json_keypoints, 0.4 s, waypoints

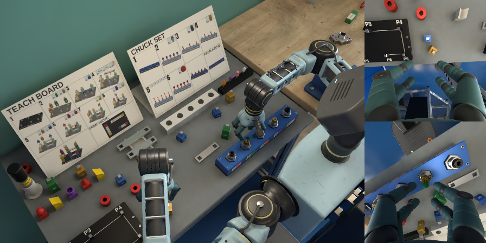R 333 -46 114, 0 0 -100, 47 88 0, 30, tips 19 -24 131, 19 23 131, -19 19 131, -19 -20 131. L 308 362 190, -1 0 -100, -6 -100 0, 44, tips 19 30 131, 19 -30 131, -19 -29 131, -19 30 131. Base. Camera -25 554 1119, 44 -37 -82, -64 -77 0
{"right": {"points": [332.7, -46.2, 234.5, 320.9, -68.0, 114.4, 344.5, -23.5, 114.6], "thumb": [19.0, -23.7, 131.0], "index": [18.6, 22.8, 131.1], "middle": [-18.6, 19.1, 130.7], "ring": [-18.6, -19.5, 130.8]}, "left": {"points": [308.5, 362.0, 310.2, 306.0, 329.7, 190.3, 309.8, 393.6, 190.1], "thumb": [18.6, 29.9, 130.7], "index": [18.6, -30.3, 131.0], "middle": [-18.6, -29.3, 130.7], "ring": [-18.6, 29.6, 130.8]}, "base": [0.0, 0.0, 0.000]}

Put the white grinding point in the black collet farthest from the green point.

{"right": {"points": [331.9, -45.8, 239.1, 320.4, -69.3, 119.0, 345.2, -22.5, 119.2], "thumb": [19.1, -24.5, 130.8], "index": [18.6, 24.3, 130.9], "middle": [-18.6, 22.7, 130.7], "ring": [-18.6, -23.3, 130.9]}, "left": {"points": [308.5, 361.7, 310.4, 305.8, 329.3, 190.5, 309.9, 393.2, 190.3], "thumb": [18.6, 30.8, 130.6], "index": [18.6, -30.6, 130.9], "middle": [-18.6, -29.6, 130.8], "ring": [-18.6, 29.4, 131.0]}, "base": [0.0, 0.2, 0.000]}
